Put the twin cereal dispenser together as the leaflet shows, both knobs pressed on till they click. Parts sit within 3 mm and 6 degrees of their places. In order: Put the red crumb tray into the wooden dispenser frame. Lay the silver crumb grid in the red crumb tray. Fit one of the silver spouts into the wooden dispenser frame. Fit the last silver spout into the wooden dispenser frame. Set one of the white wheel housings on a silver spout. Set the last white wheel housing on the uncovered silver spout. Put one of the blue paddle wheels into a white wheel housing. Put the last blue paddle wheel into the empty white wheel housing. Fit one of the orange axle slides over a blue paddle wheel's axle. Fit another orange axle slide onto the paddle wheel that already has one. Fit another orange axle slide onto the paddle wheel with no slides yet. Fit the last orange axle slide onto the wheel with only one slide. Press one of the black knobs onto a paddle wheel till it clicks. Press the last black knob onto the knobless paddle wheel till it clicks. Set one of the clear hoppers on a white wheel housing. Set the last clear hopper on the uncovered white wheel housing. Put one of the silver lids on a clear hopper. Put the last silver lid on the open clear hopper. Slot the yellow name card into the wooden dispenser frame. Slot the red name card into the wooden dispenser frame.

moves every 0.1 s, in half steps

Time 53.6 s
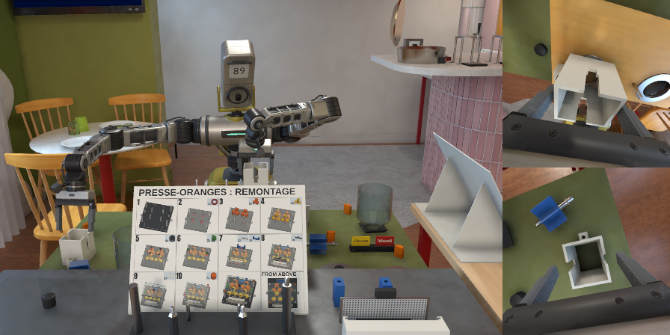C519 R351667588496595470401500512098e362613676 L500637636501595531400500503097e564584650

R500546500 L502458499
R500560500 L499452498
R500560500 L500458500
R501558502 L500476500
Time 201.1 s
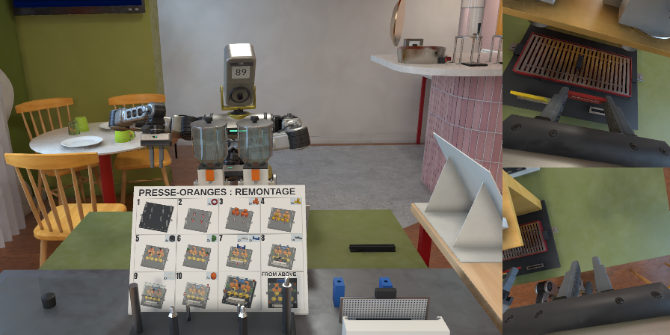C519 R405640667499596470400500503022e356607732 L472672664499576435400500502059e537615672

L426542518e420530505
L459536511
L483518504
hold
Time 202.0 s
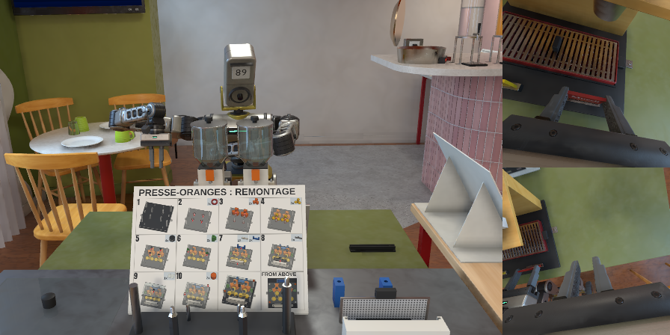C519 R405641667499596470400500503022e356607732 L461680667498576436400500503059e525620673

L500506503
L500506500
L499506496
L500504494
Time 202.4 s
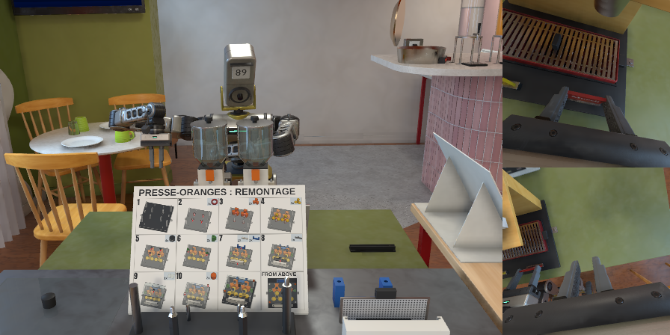C519 R405641667499596470400500503022e356607732 L461681667498576436400500503059e525621673

L500502494
L500504497
L502508499
L500512500
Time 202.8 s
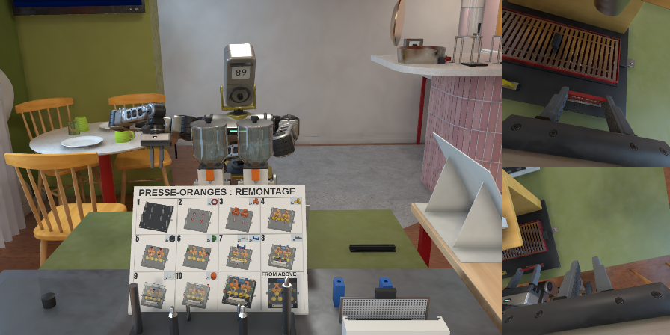C519 R405641667499596470400500503022e356607732 L461682667498577436400500503059e525621673

L501512502
L500510503
L500510503
L500508503
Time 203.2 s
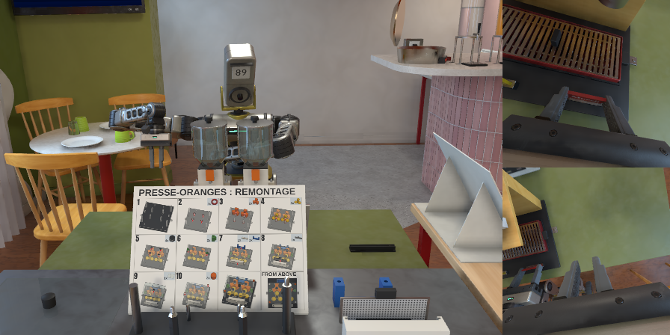C519 R405641667499596470400500503022e356607732 L461684667498576435400500503059e525623673

hold
hold
L501504502503502500514
L500498503503502500510
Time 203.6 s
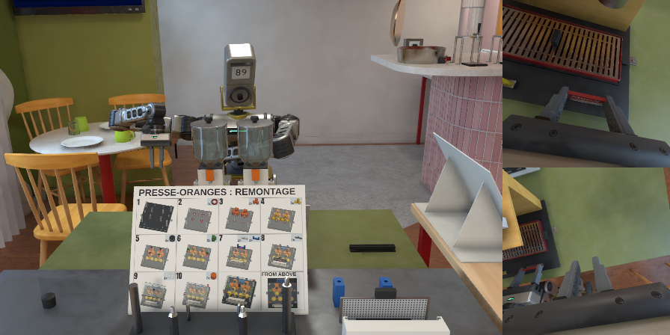C519 R405641667499596470400500503022e356607732 L461684667498576435400500503072e525623673

L498472501500500500500
L503444503
L519438516e519462497
L537444531e523458499
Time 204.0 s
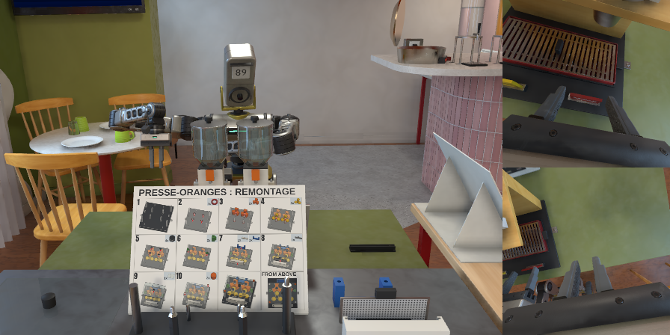C519 R405641667499596470400500503022e356607732 L463675669498576435400500503069e527618672

L552456545e521442503
L558468553e518424509
L552476545e518436509
L537482531e512456508
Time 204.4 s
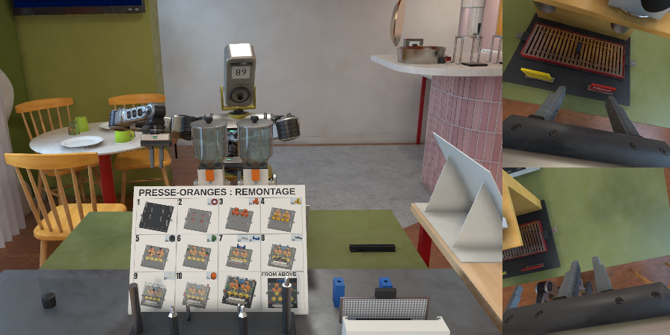C519 R405641667499596470400500503022e356607732 L474667678497576435400500504069e531605674

L519492516e502476506
L507498505
hold
hold
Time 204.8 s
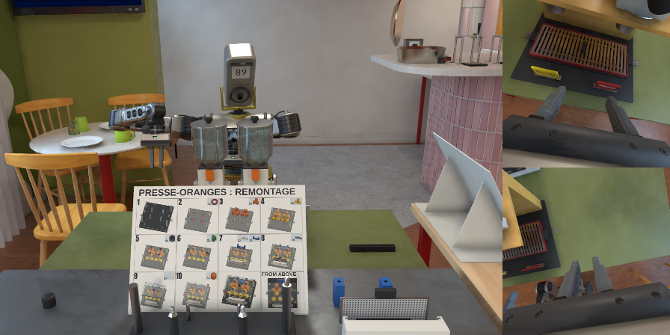C519 R405641667499596470400500503022e356607732 L476666680498576435400500503069e532602674

L500500500
hold
hold
hold
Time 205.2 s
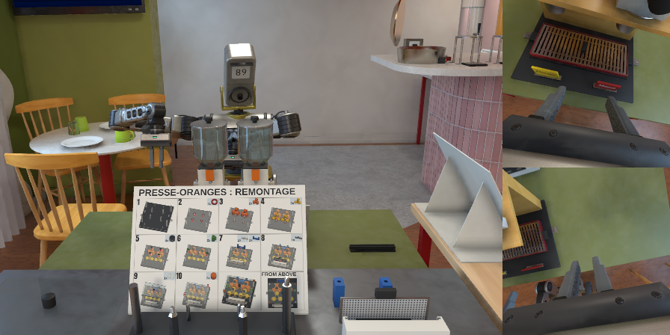C519 R405641667499596470400500503022e356607732 L476666680498576435400500503069e532602674

hold
hold
hold
hold
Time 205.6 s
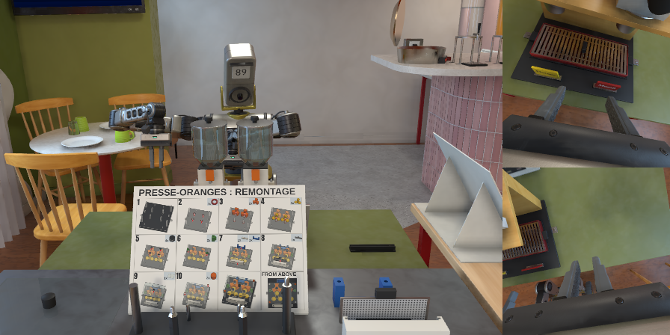C519 R405641667499596470400500503022e356607732 L476666680498576435400500503069e532602674

done
